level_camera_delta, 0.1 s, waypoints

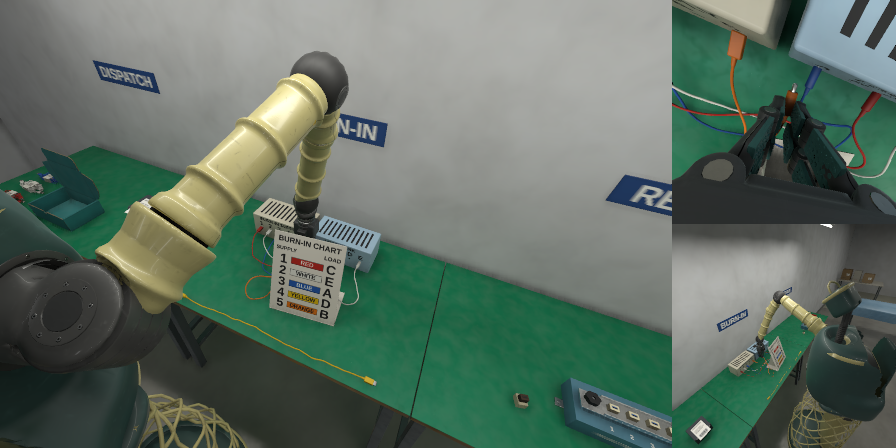R -73 849 832, 0 100 0, 94 0 -33, 11. Base. Camera 945, 3 65 76, 100 -5 0

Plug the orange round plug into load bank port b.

R539515489500501500490 B500500500
